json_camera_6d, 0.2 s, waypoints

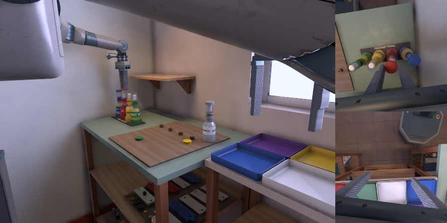R 245 11 456, 3 97 23, -43 -20 88, 128. L -284 -159 1391, 3 97 22, -61 -16 78, 38. Base. Camera 374, -3 -97 -23
{"right": {"position": [0.245, 0.011, 0.456], "rotation": [-0.903, 0.120, -0.412, -0.428, -0.196, 0.882], "gripper": 0.128}, "left": {"position": [-0.284, -0.159, 1.391], "rotation": [-0.792, 0.159, -0.589, -0.609, -0.159, 0.777], "gripper": 0.038}, "base": [0.000, 0.000, 0.000]}

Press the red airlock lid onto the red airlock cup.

{"right": {"position": [0.245, 0.011, 0.456], "rotation": [-0.903, 0.121, -0.412, -0.428, -0.197, 0.882], "gripper": 0.128}, "left": {"position": [-0.288, -0.157, 1.394], "rotation": [-0.792, 0.160, -0.589, -0.610, -0.167, 0.775], "gripper": 0.035}, "base": [0.000, 0.000, 0.000]}
